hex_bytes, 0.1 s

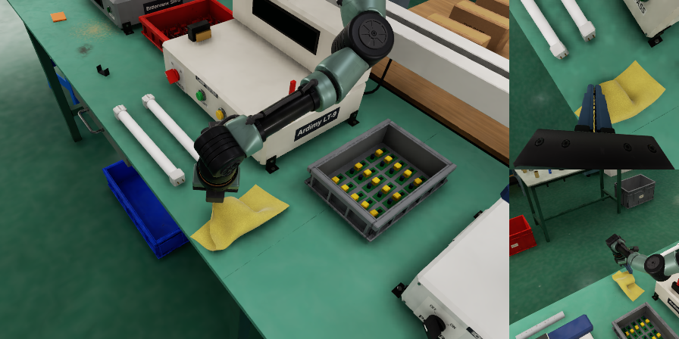R -54 642 491, -8 93 36, 100 8 2, 2. Camera 696, 4 75 66, 100 -5 0

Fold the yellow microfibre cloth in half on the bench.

7D67B88577C07FA7FAFFF
